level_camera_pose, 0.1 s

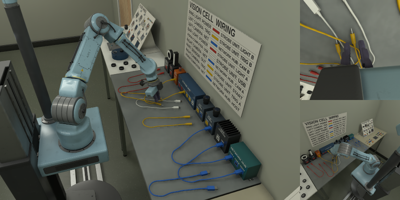R 35 819 1098, 26 96 -12, -44 1 -90, 20. Base. Camera 863, -1 61 80, 100 1 0
R509705524526596488456501410020 B500500500

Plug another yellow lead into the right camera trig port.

R508705524526596488456501410020
